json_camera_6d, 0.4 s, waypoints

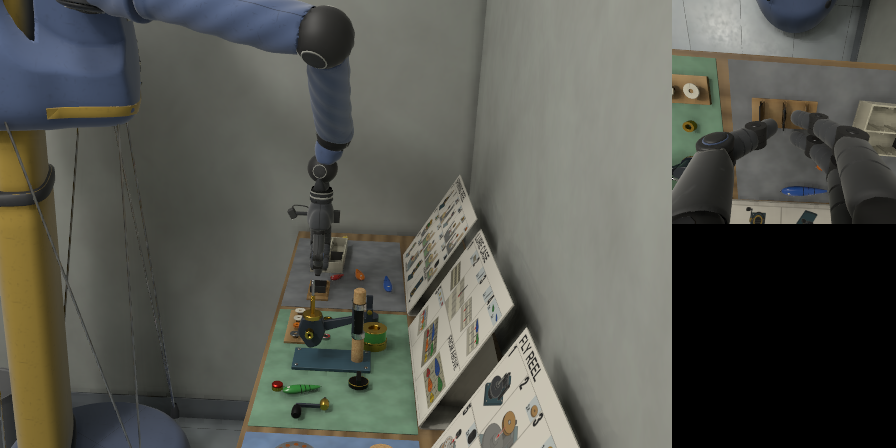R -46 108 1998, -5 95 32, 5 -32 95, 16, tips 0 -20 176, 15 18 178, -15 19 178. Camera 811, 3 -95 -32
{"arm": {"position": [-0.046, 0.108, 1.998], "rotation": [-0.998, -0.058, 0.029, 0.046, -0.318, 0.947], "gripper": 0.016, "thumb": [0.000, -0.020, 0.176], "index": [0.015, 0.018, 0.178], "middle": [-0.015, 0.019, 0.178]}}

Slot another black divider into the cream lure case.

{"arm": {"position": [-0.044, 0.145, 2.011], "rotation": [-0.998, -0.047, 0.033, 0.046, -0.319, 0.947], "gripper": 0.016, "thumb": [0.000, -0.020, 0.176], "index": [0.015, 0.018, 0.178], "middle": [-0.015, 0.018, 0.178]}}
